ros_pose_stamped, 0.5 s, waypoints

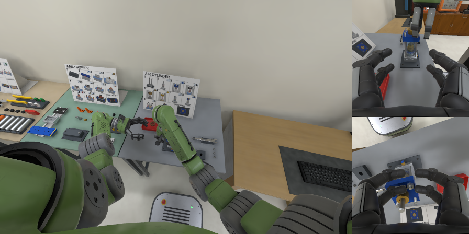R 419 111 150, 0 0 -100, 25 97 0, 15, tips 19 -15 130, 18 15 131, -18 15 130, -18 -16 130. L 461 258 160, 0 -97 -26, -100 0 0, 72, tips 18 44 147, 18 -44 147, -18 -43 147, -18 44 146. Base. Camera 106 13 830, 58 8 -81, 14 -99 0
right_pose: {position: {x: 0.4185, y: 0.1108, z: 0.1496}, orientation: {x: 0.128, y: 0.992, z: 0.001, w: 0.001}}
right_gripper: {position: 0.0148}
right_thumb: {thumb_x: 0.0185, thumb_y: -0.0154, thumb_z: 0.1303}
right_index: {index_x: 0.0184, index_y: 0.0154, index_z: 0.1306}
right_middle: {middle_x: -0.0184, middle_y: 0.0155, middle_z: 0.1302}
right_ring: {ring_x: -0.0184, ring_y: -0.0156, ring_z: 0.1303}
left_pose: {position: {x: 0.4610, y: 0.2584, z: 0.1598}, orientation: {x: 0.560, y: -0.560, z: 0.431, w: 0.431}}
left_gripper: {position: 0.0722}
left_thumb: {thumb_x: 0.0184, thumb_y: 0.0440, thumb_z: 0.1466}
left_index: {index_x: 0.0184, index_y: -0.0442, index_z: 0.1467}
left_middle: {middle_x: -0.0184, middle_y: -0.0434, middle_z: 0.1469}
left_ring: {ring_x: -0.0184, ring_y: 0.0443, ring_z: 0.1464}
base: {forward: 0.0000, left: 0.0000, turn_left: 0.000}

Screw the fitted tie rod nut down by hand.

right_pose: {position: {x: 0.4184, y: 0.1110, z: 0.1494}, orientation: {x: 0.130, y: 0.992, z: 0.001, w: 0.001}}
right_gripper: {position: 0.0050}
right_thumb: {thumb_x: 0.0185, thumb_y: -0.0104, thumb_z: 0.1303}
right_index: {index_x: 0.0184, index_y: 0.0104, index_z: 0.1306}
right_middle: {middle_x: -0.0184, middle_y: 0.0105, middle_z: 0.1302}
right_ring: {ring_x: -0.0184, ring_y: -0.0106, ring_z: 0.1303}
left_pose: {position: {x: 0.4611, y: 0.2586, z: 0.1596}, orientation: {x: 0.560, y: -0.560, z: 0.431, w: 0.431}}
left_gripper: {position: 0.0719}
left_thumb: {thumb_x: 0.0184, thumb_y: 0.0439, thumb_z: 0.1466}
left_index: {index_x: 0.0184, index_y: -0.0443, index_z: 0.1467}
left_middle: {middle_x: -0.0184, middle_y: -0.0437, middle_z: 0.1469}
left_ring: {ring_x: -0.0184, ring_y: 0.0439, ring_z: 0.1472}
base: {forward: 0.0000, left: 0.0001, turn_left: 0.000}
